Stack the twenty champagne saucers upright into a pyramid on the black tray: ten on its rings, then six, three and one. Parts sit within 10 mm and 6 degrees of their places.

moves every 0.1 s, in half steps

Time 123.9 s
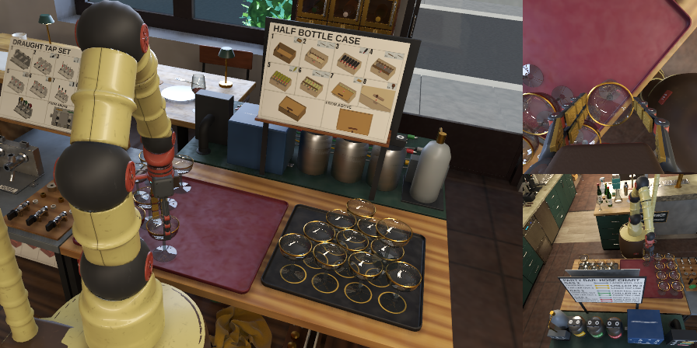C533 R445707498500600499537499407090e444556433

R501498499500500500494
hold
hold
hold
R517480497500498500500
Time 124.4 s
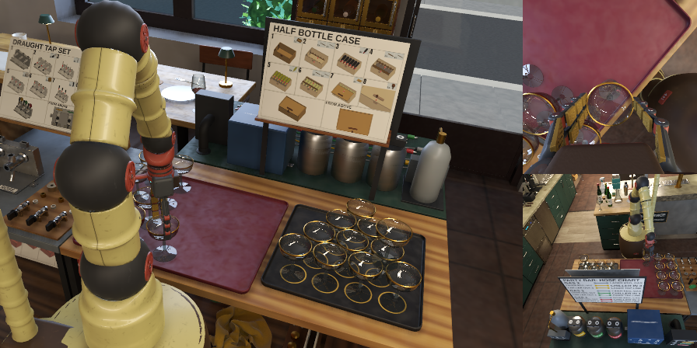C533 R445707498500600499537499407089e444556433

R535460497500494500500
R562442498500490500500
R582436497500490500500
R598440498500488500500
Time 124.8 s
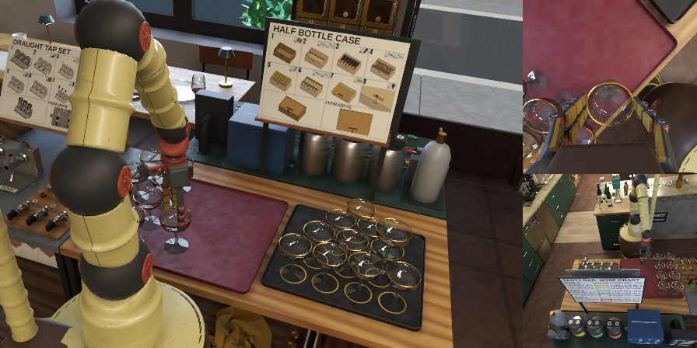C533 R454699498499600499542500409089e447553426

R605446499500488497500
R608452499500488497500
R608452499500486497500
R609452498498486496500
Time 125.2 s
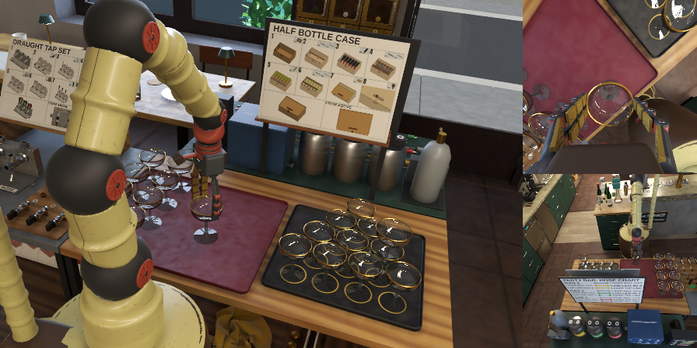C533 R476688498498600500550501413089e451551423

R610454499498488496500
R610456499499488499500
R610456499499488499500
R610458499500486497500
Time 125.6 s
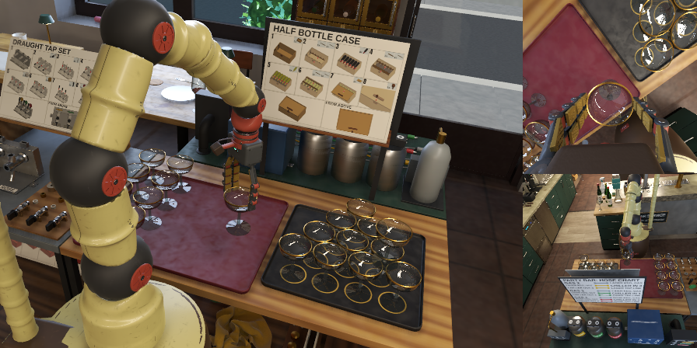C533 R499679499498600499558501418089e457551425

R610462499500486497500
R610468496500488497500
R613474496500488497500
R614482495500488497500
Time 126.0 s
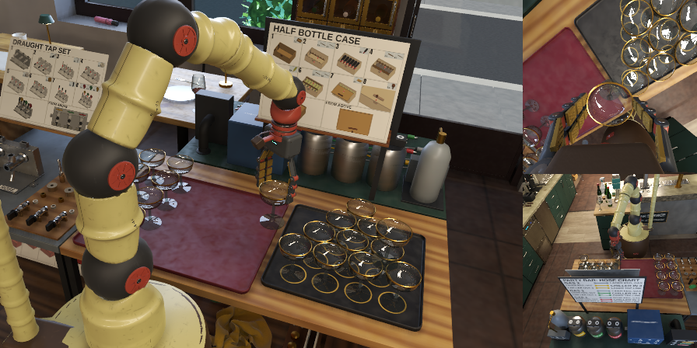C533 R525672499498600500566501425089e466552429

R616488493500486497500
R616494493500486497500
R614498495500488497500
R613498494500488497500
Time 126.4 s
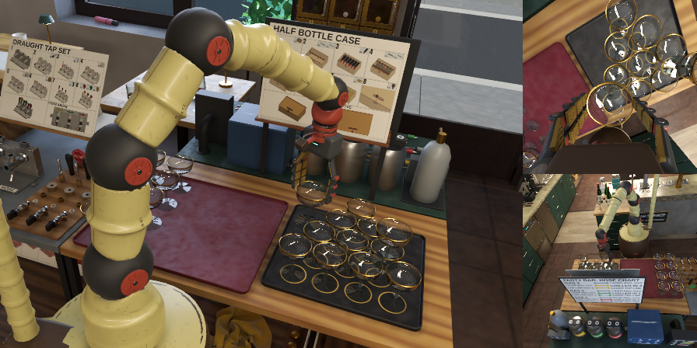C533 R550671498498600500573501432089e480557435

R613498494500486497500
R613502494500486497500
R612504495500488497500
R606506495500490497500
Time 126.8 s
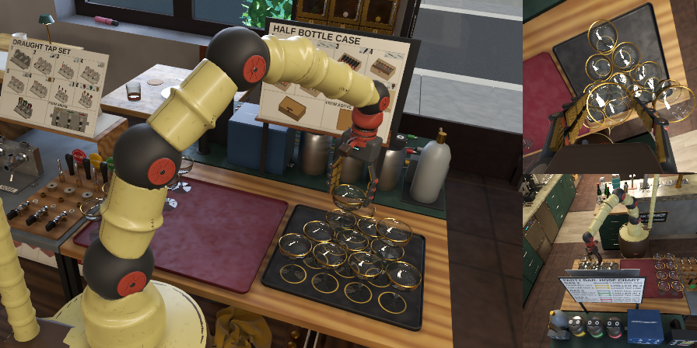C533 R574672498498600499579501439089e495565440

R596504494500490497500
R573506495500490497500
R552504497
R524500498500496497500
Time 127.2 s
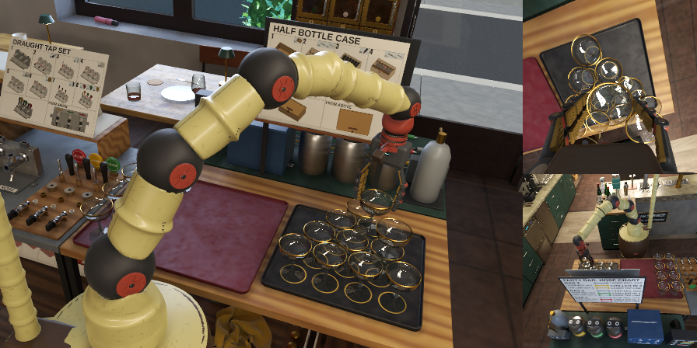C533 R591674497498600499583501444089e507574443

hold
hold
R496496499
hold
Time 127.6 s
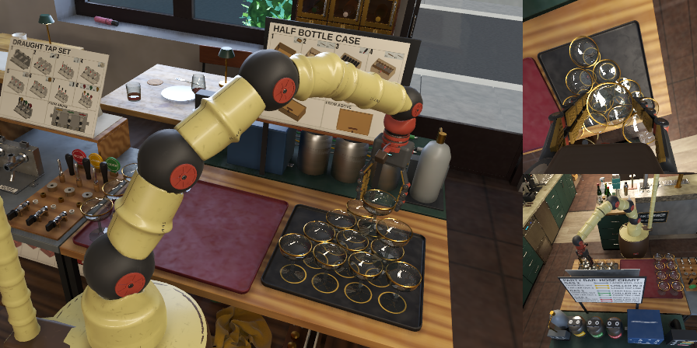C533 R592674497499600499584500445089e507574443

hold
hold
R494496497
hold
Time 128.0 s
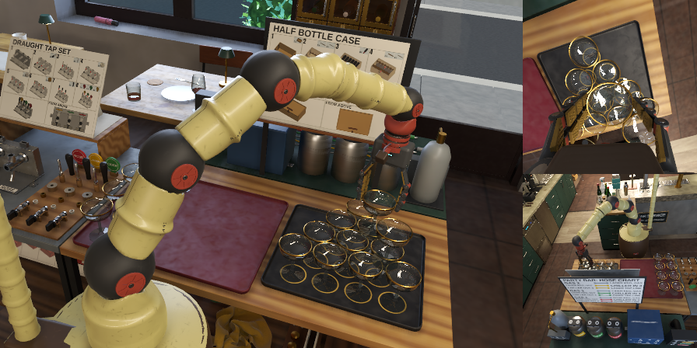C533 R592674497499600499584500445089e507574443

hold
hold
hold
R498504493
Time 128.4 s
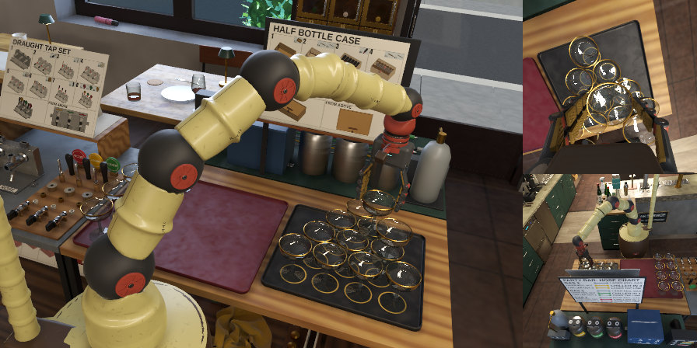C533 R592675497499600499584500445089e507574443

R500514489
R500516489
R500510492
R498506496
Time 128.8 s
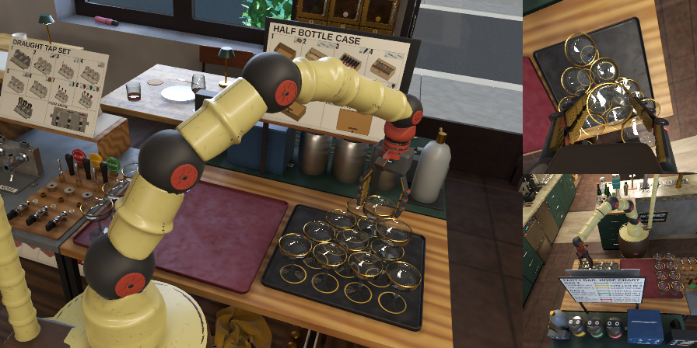C533 R593678495499600499584500445089e508575443

R497502497
R496498499
hold
hold
hold
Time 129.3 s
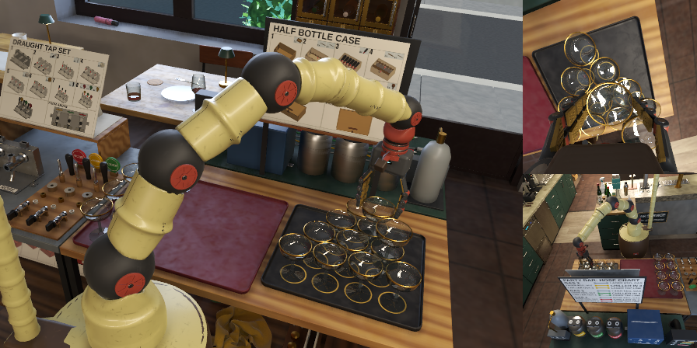C533 R592679495499600499584500445089e508575443

hold
hold
R497494497
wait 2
R497496497
R496498499
hold
R497496497
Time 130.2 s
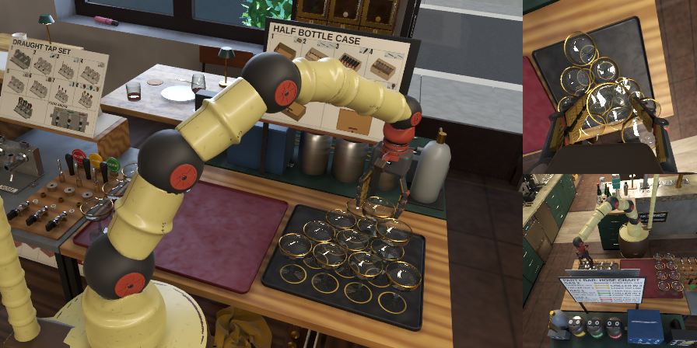C533 R592679495499600499584500445089e508575443

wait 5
R496496499500500500514
R496496499500500500511
hold
hold
hold
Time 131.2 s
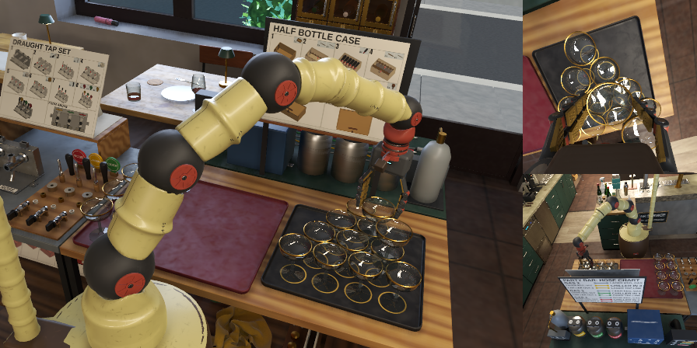C533 R592679495499600499584500445089e508575443

hold
hold
hold
hold
hold
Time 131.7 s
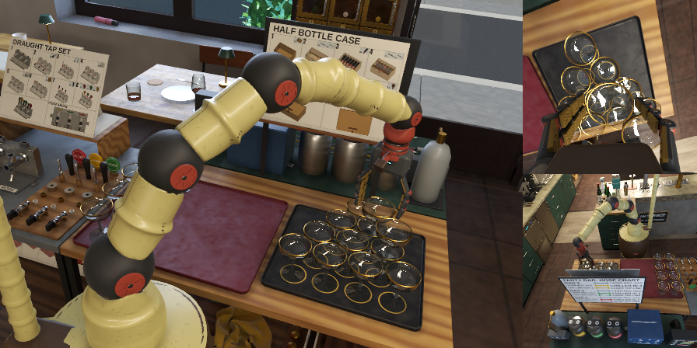C533 R592679495499600499584501445100e508575443

R496480499501502499500
R493464502501506499510
R475456512500506500500
R453462524500508500500
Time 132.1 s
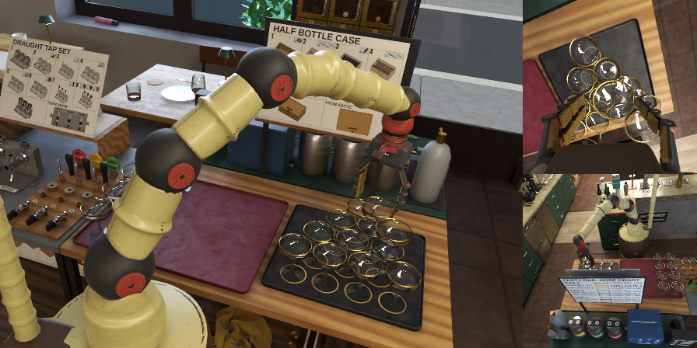C533 R589673497499600500582501442101e506573442

R435470537500508500500
R422476545500508500500
R415484549500510500500
R411492551500510500500
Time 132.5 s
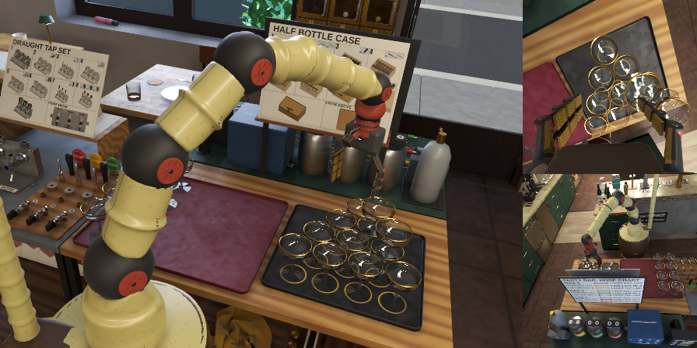C533 R573669507500600499577500436110e496567444

R406498554499510501500
R404506555500510503500
R403512557501510501500
R401516556501510501500
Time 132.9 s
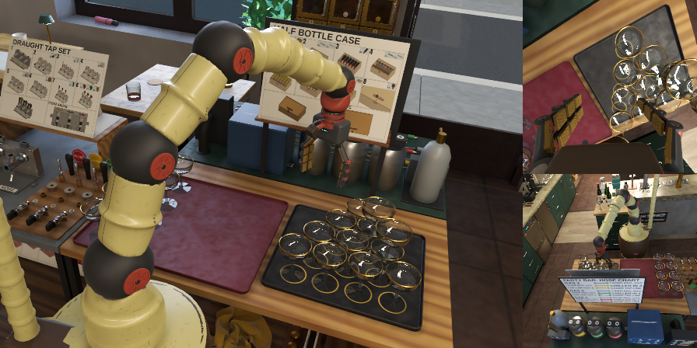C533 R555671518500600499573499431110e487564447

R401516556501510501500
R403518557501510501500
R403520557501510501500
R403522557501510501500
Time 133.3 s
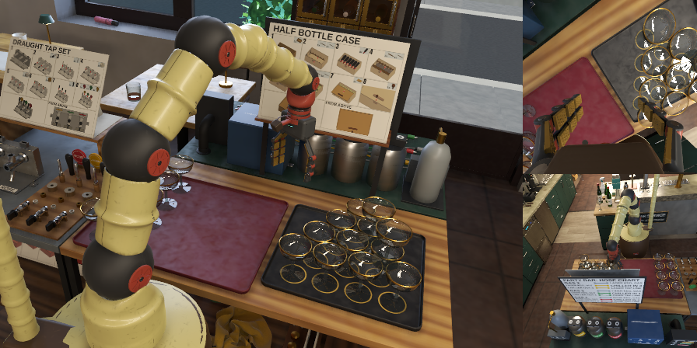C533 R535676530500600499567499426110e479564452

R401522556501510501500
R401524556501510501500
R403524557501510501500
R404524555501510501500
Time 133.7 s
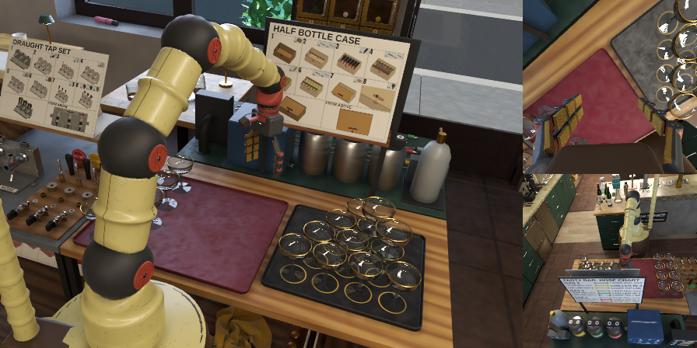C533 R512682544500600499560499420110e471565458

R404522555501510501500
R404522555501510501500
R403522557501510501500
R404524555501510501500
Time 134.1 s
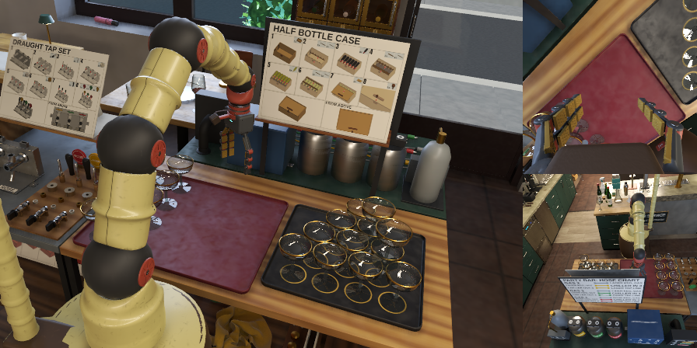C533 R491688556500600498554499416110e464569466

R406524557501510501500
R407524555501510501500
R407522555501510501500
R407522553503510500500
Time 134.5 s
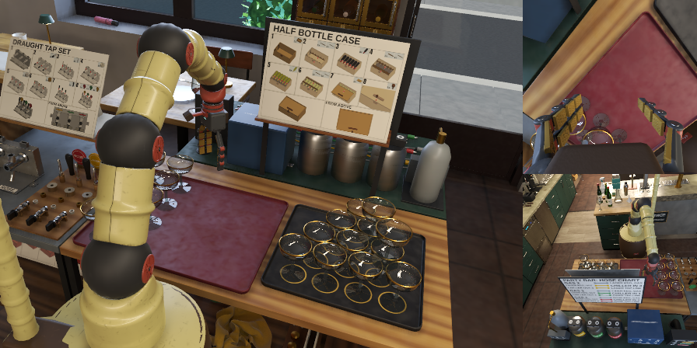C533 R471693568501600498547498412110e456574475

R410522552503510500500
R414522551503508503500
R421520546503508503500
R431518542501508501500
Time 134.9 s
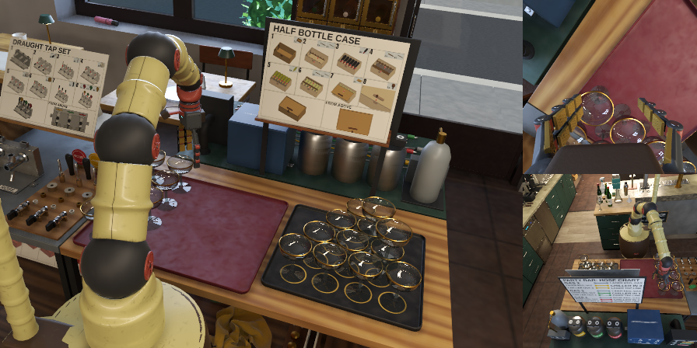C533 R452699579501600499541498409110e448581483

R443512534501506501500
R458508524501506501500
R479502511
hold
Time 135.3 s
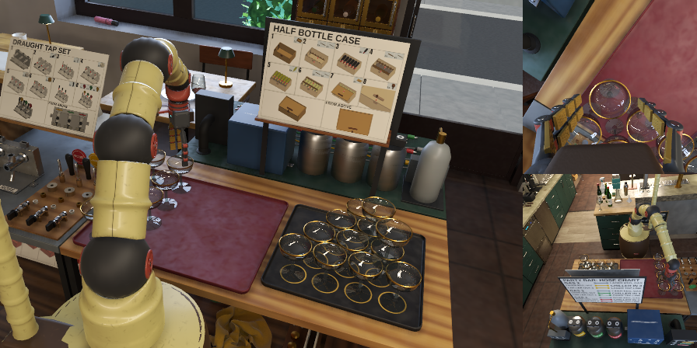C533 R445701583501600499538498408110e444586488

R503496497
hold
R501496499
hold
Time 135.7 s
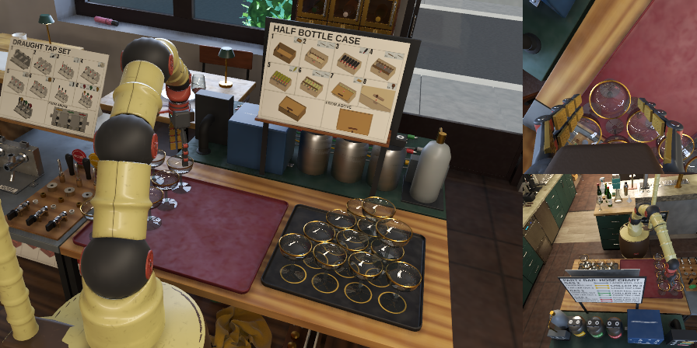C533 R445701584500600499538499408110e444586488

R503496497
R506496497
hold
hold
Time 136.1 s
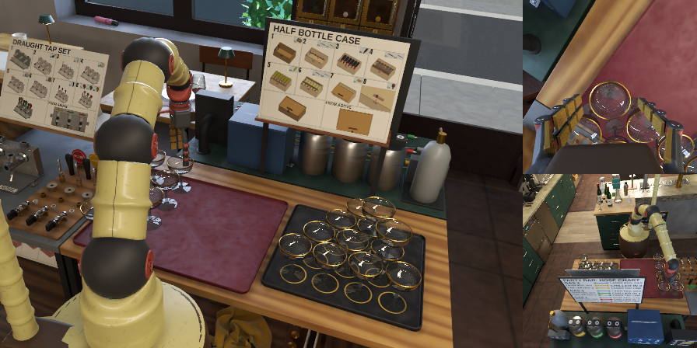C533 R445701584500600499538499408110e444586488

hold
R498512496
R497526494500500500490
R497528494
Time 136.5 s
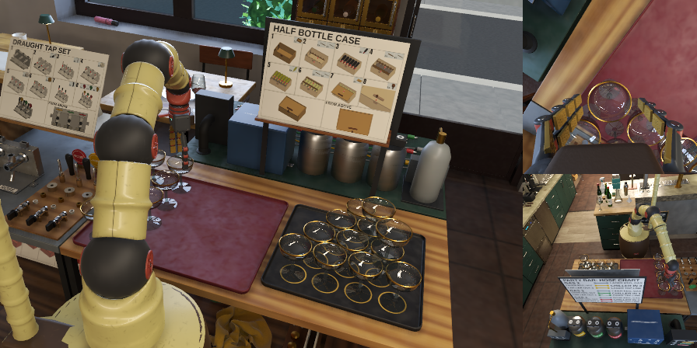C533 R445705583500600499538499408110e444587489

R500516497501500501479
R501508496
R501502496
hold
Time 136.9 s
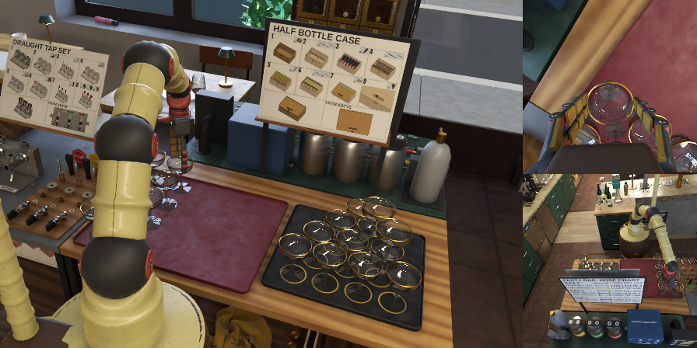C533 R445707583500600499538499408090e444588489

R500498497500500500494
hold
hold
R503498497
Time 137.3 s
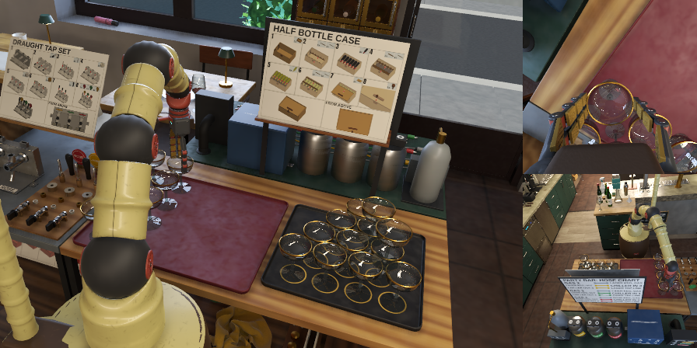C533 R444707583500600499538499408089e444588489

hold
hold
R517480494
R535460492
R552444486
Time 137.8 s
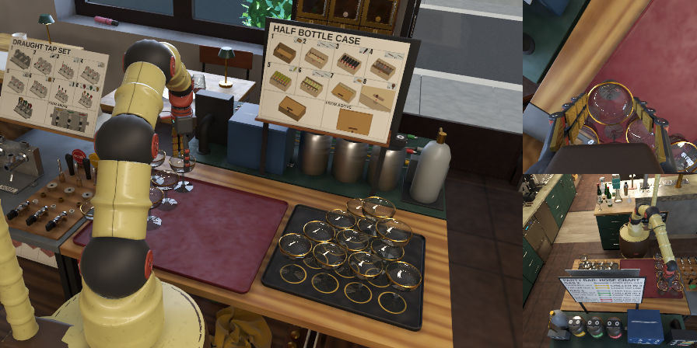C533 R448704583500600499538499408089e446586488

R563444474
R575452461
R580456449
R584460439
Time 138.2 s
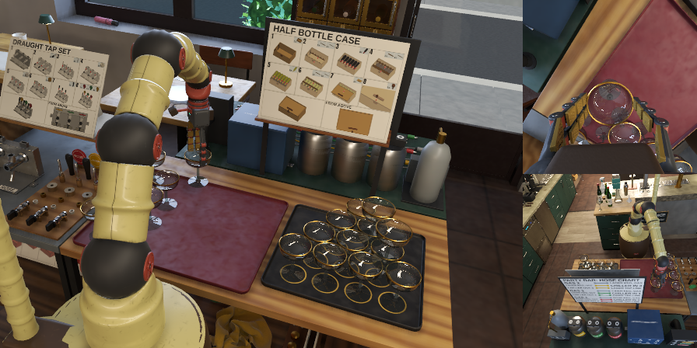C533 R461695577499600500538500408089e452579481

R584462434
R584466428
R584468425
R584470422
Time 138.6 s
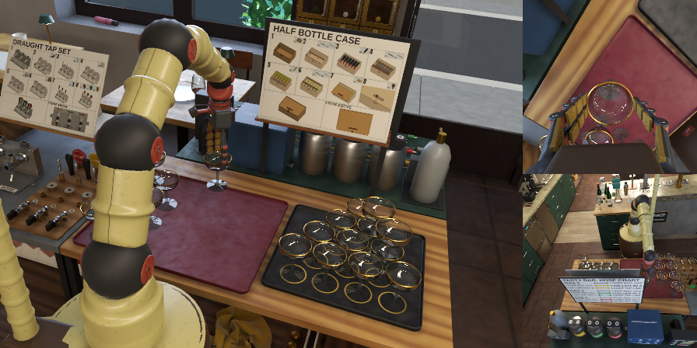C533 R478688563499600500538500408089e459570469

R584470422
R584470422
R584470422
R584472422
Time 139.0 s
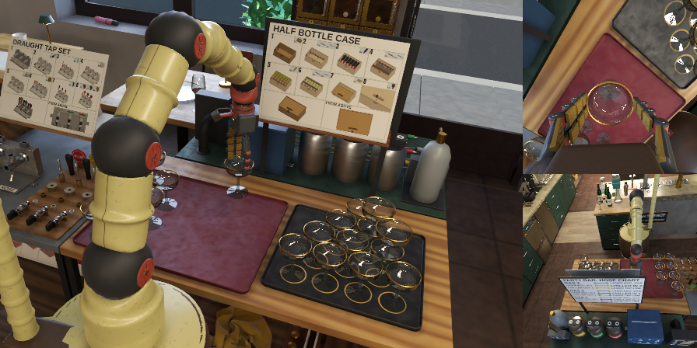C533 R496683547499600500538500408089e465564458

R584472422
R582472421
R582474421
R582476421
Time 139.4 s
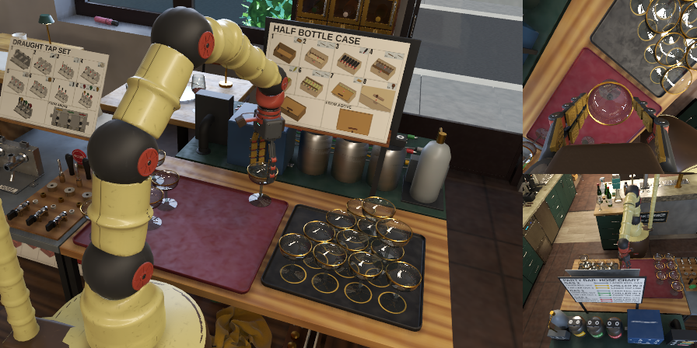C533 R514678531499600500538500408089e470559448

R582474421
R582476421
R582480421
R584482422
